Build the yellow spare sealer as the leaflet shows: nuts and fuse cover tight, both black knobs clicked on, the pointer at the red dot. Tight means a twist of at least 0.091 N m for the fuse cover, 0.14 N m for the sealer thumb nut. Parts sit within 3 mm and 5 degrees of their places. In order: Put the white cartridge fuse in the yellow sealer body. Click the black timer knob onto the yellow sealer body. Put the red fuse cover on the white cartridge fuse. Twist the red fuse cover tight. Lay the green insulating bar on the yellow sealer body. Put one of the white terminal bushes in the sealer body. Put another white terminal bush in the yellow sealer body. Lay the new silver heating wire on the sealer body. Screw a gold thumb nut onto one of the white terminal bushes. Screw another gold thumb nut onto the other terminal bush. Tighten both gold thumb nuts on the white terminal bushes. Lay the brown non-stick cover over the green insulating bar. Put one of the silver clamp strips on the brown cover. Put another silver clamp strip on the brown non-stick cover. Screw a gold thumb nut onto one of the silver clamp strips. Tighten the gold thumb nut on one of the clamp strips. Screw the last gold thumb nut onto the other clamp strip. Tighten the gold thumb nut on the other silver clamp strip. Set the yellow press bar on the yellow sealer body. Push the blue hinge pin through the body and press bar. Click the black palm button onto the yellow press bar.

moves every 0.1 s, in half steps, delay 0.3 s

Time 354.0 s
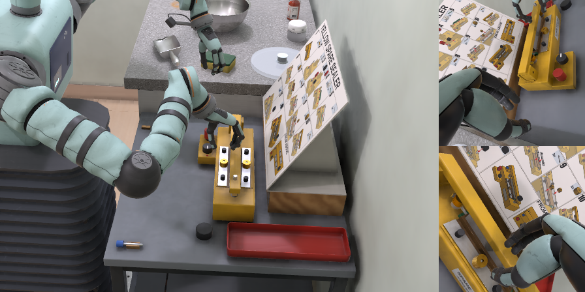C537 R510701528502600492598500521032t513517605i518562606m503562605e466667454 L503688602500600500432500573025t513480604i518442605m504442605e440634675

R416500421503444504500
R416498421502444505500
R417498423502444505500
R417498423503444504500
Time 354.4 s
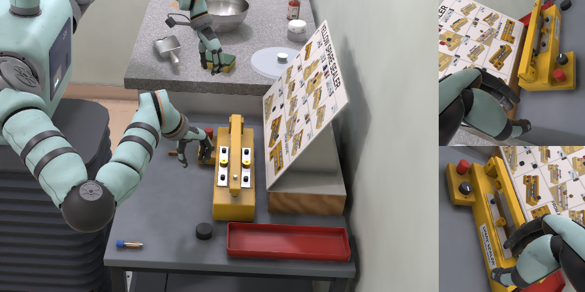C537 R492701511503600495581501559032t513517605i518562606m503562605e447663430 L503688602500600500432500573025t513480604i518442605m504442605e440634675

R418498421503446504500
R418498421502446505500
R426506427503446504500
R435520436505448504500
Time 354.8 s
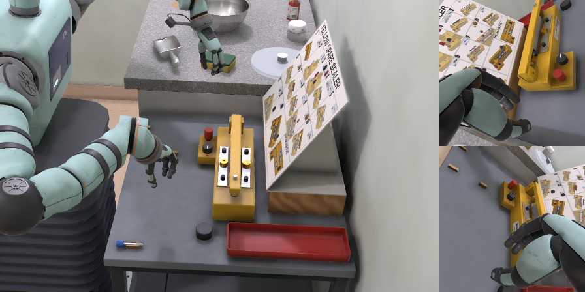C537 R474701495502600497549501587032t513517605i518562606m503562605e423646415 L503688602500600500432500573025t513480604i518442605m504442605e440634675

R451546453503462504500
R470574470501482503500
R484582483
R491572491
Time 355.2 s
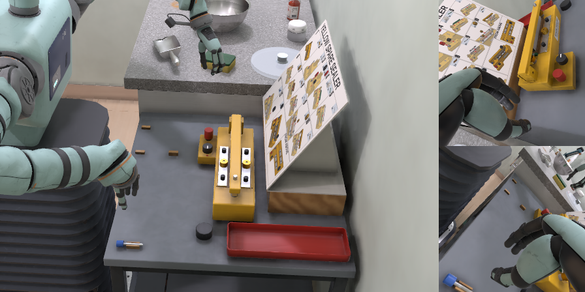C537 R457704479501600500511500599032t513517605i518562606m503562605e408627414 L502688602500600500432500573025t513480604i518442605m504442605e440634675

R495554497
R497534501
R499516502
hold
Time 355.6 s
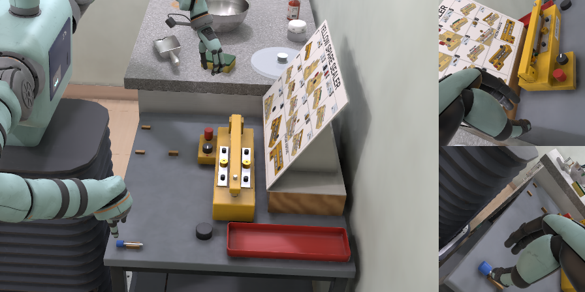C537 R454721475500600501503499600032t513517605i518562606m503562605e408638412 L503688602500600500432500573025t513480604i518442605m504442605e440634675

R497498501
hold
hold
hold
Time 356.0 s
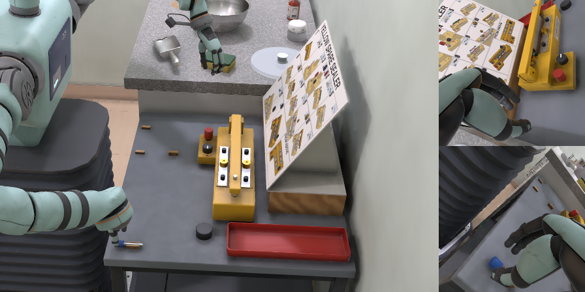C537 R453726475500600501503499600032t513517605i518562606m503562605e408643412 L503688602500600500432500573025t513480604i518442605m504442605e440634675

hold
R499498502
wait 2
Rt500501500i500499500
R498504499
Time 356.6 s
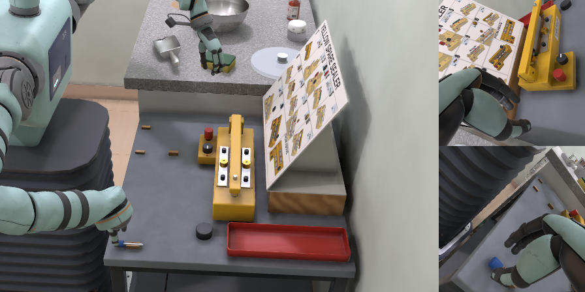C537 R453726475500600500503500600032t513517605i518562606m503562605e408643412 L503688602500600500432500573025t513480604i518442605m504442605e440634675

R498512499t500508499i499494499m500497500
R500518500498500499500t500502500i500497500m500498500
R500520500t500505499i500496499
R500516500t501513497i500492498m500495499
R499510497t500499500i500501500m500498500
